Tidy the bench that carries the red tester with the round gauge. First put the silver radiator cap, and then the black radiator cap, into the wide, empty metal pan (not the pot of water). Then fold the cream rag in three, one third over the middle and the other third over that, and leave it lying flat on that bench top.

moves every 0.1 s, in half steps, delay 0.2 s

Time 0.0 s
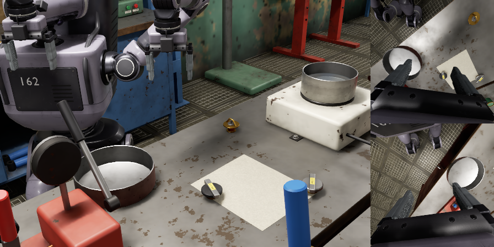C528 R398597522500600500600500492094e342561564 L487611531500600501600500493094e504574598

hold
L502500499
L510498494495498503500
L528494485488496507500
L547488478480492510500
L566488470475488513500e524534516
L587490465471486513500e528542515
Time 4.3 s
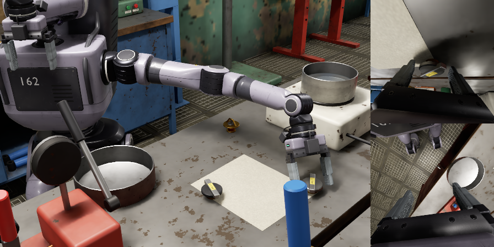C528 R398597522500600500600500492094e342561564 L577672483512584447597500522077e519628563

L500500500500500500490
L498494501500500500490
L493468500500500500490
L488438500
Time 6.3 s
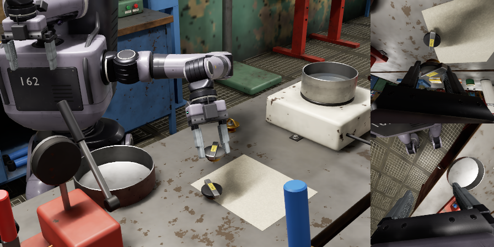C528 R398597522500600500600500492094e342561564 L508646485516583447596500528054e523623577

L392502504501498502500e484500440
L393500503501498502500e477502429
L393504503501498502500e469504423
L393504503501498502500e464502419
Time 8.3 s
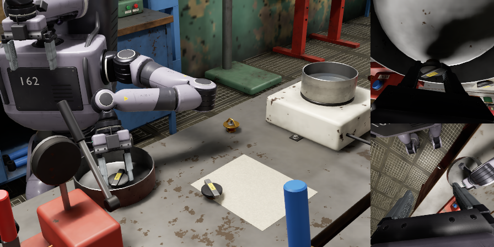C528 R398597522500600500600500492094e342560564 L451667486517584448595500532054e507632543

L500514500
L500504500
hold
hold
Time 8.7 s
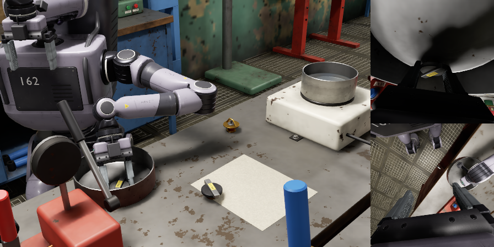C528 R398597522500600500600500492094e342560564 L451671486517584448595500532054e507633544

L500502500500500500526
hold
hold
hold
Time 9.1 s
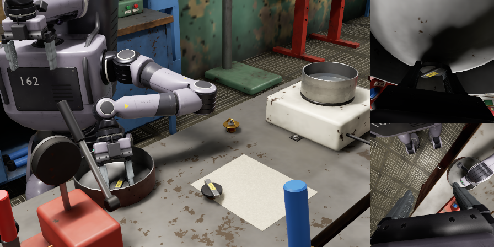C528 R398597522500600499600500492094e342560564 L451671486518584448595500532054e507633544

hold
hold
L500484500
L500456500
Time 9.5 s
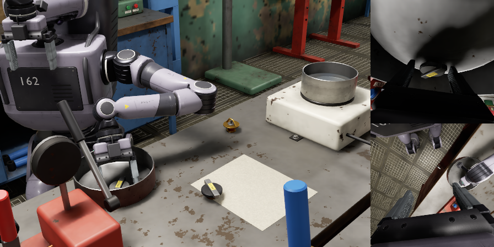C528 R398597522500600500600500492094e342560564 L451672486517584448595500532080e507633544

L502428499
L503410498e496460490
L520414497506500501500
L540432496511500503500
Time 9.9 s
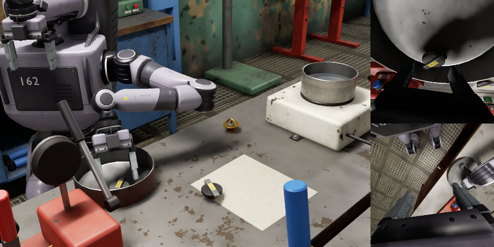C528 R398597522500600500600500492094e342560564 L452660486517584448595500532080e507628542

L563458496519500505500
L582482496526500507500
L595498493530500510500
L599502493531500512500
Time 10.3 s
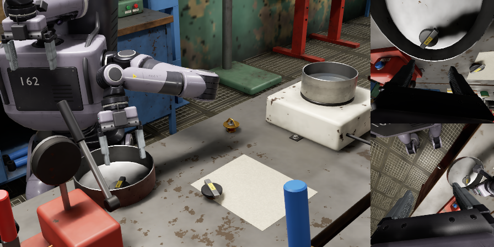C528 R398597522500600500600500492094e342560564 L462647485514590458595500532080e511623548

L598502495530500510500
L598504495530502507500
L594506496530502507500
L582508496529500508500
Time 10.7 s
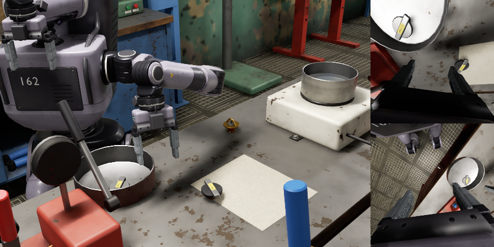C528 R398597522500600499600500492094e342560564 L484648484506598481595500532080e514623552

L574518494522500505500
L568534493511500503500
L564546493
L555548494e510506513
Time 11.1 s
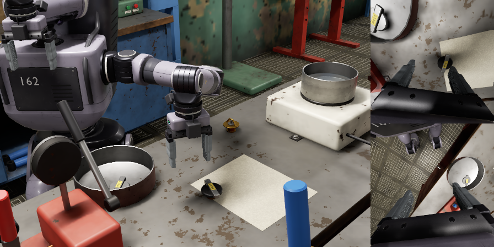C528 R398597522500600499600500492094e342560564 L501651483499600500595501531080e512623550

L535538495e506504510
L515516498e503502505
L503502501499500498500
L500498500
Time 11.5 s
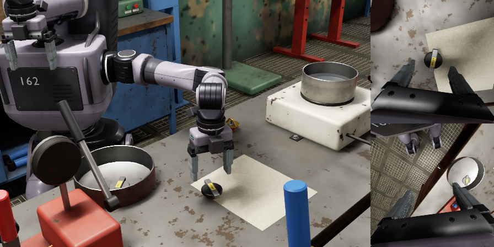C528 R398597522500600499600500492094e342561564 L511660482499600500595501531080e514625552

hold
L499512498
L499536498
L502550499500502500500
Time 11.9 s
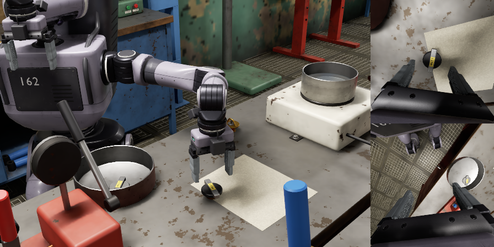C528 R398597522500600500600500492094e342561564 L511660482500600500595500531080e514625552

L502548499
L500542500
L500538500
L500528500
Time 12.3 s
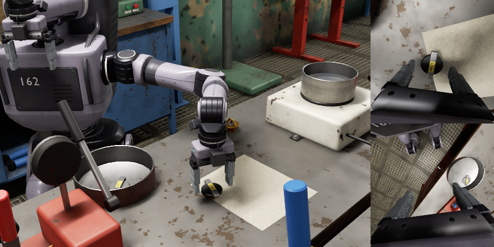C528 R398597522500600500600500492094e342561564 L512670482500600500595500530080e514628554

hold
L500502500
hold
L500500500
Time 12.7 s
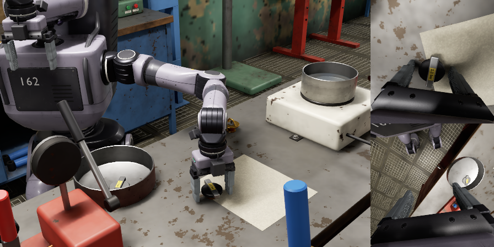C528 R398597522500600500600500492094e342561564 L512674482500600500595500530080e515629554

L500500500500500500460
L500500500500500500460
L500500500500500500460
hold
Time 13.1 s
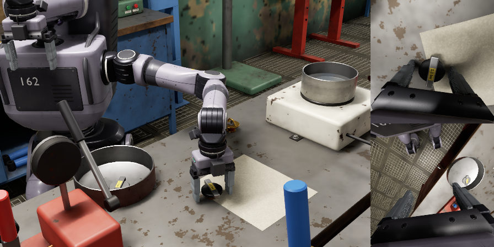C528 R398597522500600500600500492094e342561564 L512674482500600500595500530080e515629554

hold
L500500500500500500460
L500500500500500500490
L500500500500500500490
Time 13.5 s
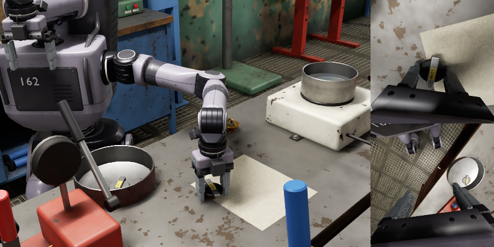C528 R398597522500600500600500492094e342561564 L512674482500600500595500530054e515629554

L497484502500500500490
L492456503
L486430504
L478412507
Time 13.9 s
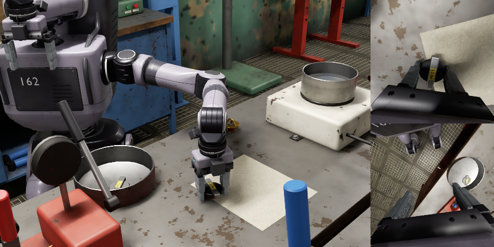C528 R398597522500600500600500492094e342561564 L511672482500600500595500530054e515628554

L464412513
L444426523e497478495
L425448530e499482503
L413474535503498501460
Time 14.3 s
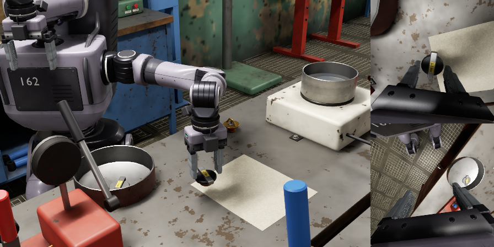C528 R398597522500600500600500492094e342560564 L504654485500600499595500530048e514623552

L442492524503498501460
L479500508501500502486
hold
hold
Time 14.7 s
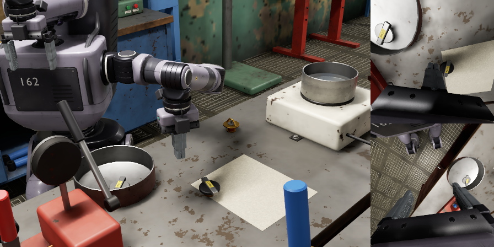C528 R398597522500600500600500492094e342561564 L491648490501600500595499531000e514622553

L503502498500500500540
L525514494500498500540
L548526487500494500540
L562534483500494500540
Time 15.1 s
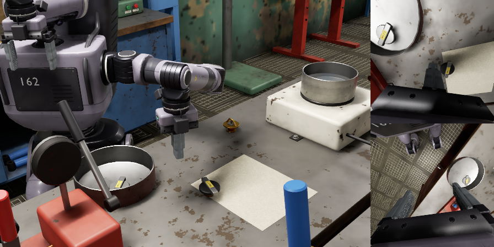C528 R398597522500600500600500492094e342561564 L491649490500600500595500531000e514623553

L566538480500494500540
L562534483500494500540
L553530486499494498540
L530516491499496498540
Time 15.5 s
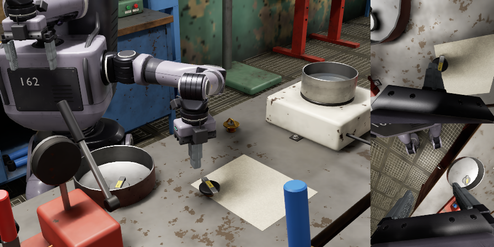C528 R398597522500600499600500492094e342561564 L505656486500600500593500536000e515625554

L511504498500498500540
L502500499500500500533
hold
hold
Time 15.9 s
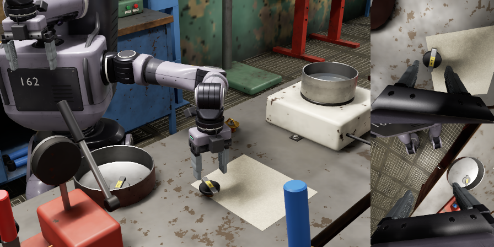C528 R398597522500600499600500492094e342561564 L510659485500600500593500538079e515625554

hold
L498522501
L497546499
L498550501
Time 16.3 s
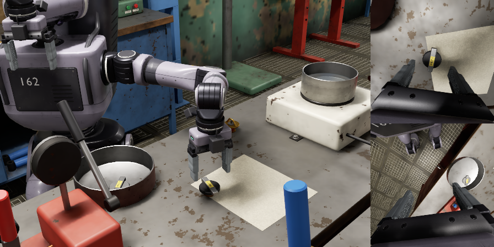C528 R398597522500600500600500492094e342561564 L510660485500600500593500538079e515626554

L498544501
L500540500
L500536500
L500522500
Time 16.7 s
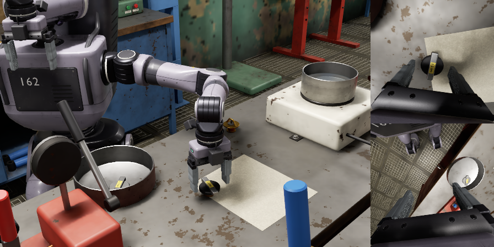C528 R398597522500600500600500492094e342561564 L510671485500600500593500538079e516628556

hold
hold
L500498500500500500460
L500498500500500500460
